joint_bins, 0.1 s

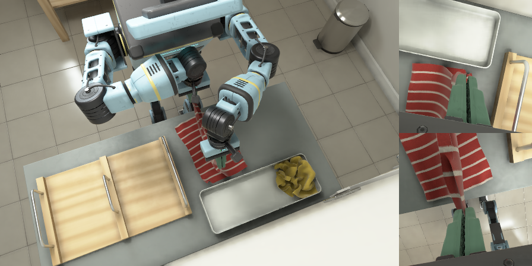R joints 140 16 -81 110 -67 96 -83, 362 -11 223, 7 0 -100, 0 -100 0, 2. L joints 135 2 -86 59 86 -92 57, 630 -9 243, 36 0 -93, 0 -100 0, 2. Torso joints 409. Base. Camera 828 -200 1205, -32 16 -94, 35 93 4

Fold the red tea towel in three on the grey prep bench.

131 121 130 117 132 132 126 1 131 134 130 132 129 125 126 0 128 128 128 128
